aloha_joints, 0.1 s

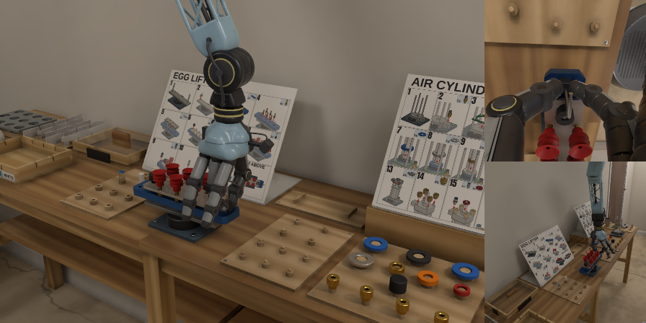R joints -10 79 -26 102 83 26 105, 601 -125 878, -5 0 -100, -100 6 5, 5, tips 0 -15 175, 30 108 171, 0 13 177, -30 95 177. Torso joints 876. Base. Camera -279 -722 1381, 79 50 -36, 53 -85 -1
[-0.177, 1.385, -0.454, 1.773, 1.442, 0.453, 1.831, 0.03, 0.000, -0.015, 0.175, 0.030, 0.108, 0.171, 0.000, 0.013, 0.177, -0.030, 0.095, 0.177, 0.876, 0.000, 0.000, 0.000]

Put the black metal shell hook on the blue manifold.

[-0.175, 1.386, -0.453, 1.773, 1.445, 0.451, 1.827, 0.00, 0.000, -0.014, 0.175, 0.030, 0.110, 0.170, 0.000, 0.012, 0.177, -0.030, 0.099, 0.175, 0.876, 0.000, 0.000, 0.000]
